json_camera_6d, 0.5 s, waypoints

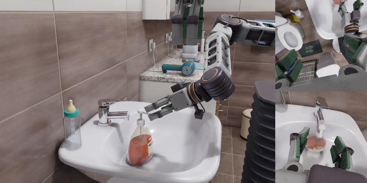R 68 59 864, -68 35 64, 59 -25 77, 70. L 115 -114 576, 0 95 30, 32 -29 90, 112. Camera 1246, 0 -95 -30
{"right": {"position": [0.068, 0.059, 0.864], "rotation": [-0.426, -0.904, 0.041, 0.595, -0.246, 0.765], "gripper": 0.070}, "left": {"position": [0.115, -0.114, 0.576], "rotation": [-0.949, -0.092, 0.302, 0.316, -0.288, 0.904], "gripper": 0.112}}

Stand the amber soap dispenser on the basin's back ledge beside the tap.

{"right": {"position": [0.048, 0.073, 0.883], "rotation": [-0.426, -0.904, 0.040, 0.595, -0.246, 0.765], "gripper": 0.055}, "left": {"position": [0.115, -0.115, 0.577], "rotation": [-0.949, -0.092, 0.302, 0.316, -0.288, 0.904], "gripper": 0.112}}
